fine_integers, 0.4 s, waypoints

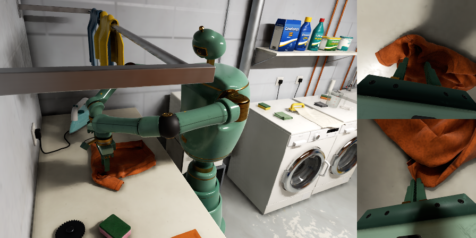R 566 -210 922, -1 -1 -100, 57 82 -1, 3. L 570 67 958, 0 0 -100, 9 -100 0, 42. Base. Camera 686 967 1638, -41 -80 -44, -91 41 9
56647,-20980,92235,-9389,-29914,143,338,56979,6746,95788,31376,1472,-7,4207,0,0,0

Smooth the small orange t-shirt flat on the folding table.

56647,-20995,92237,-9383,-29916,143,141,56858,5203,94440,31369,1617,-17,4548,-12,8,0
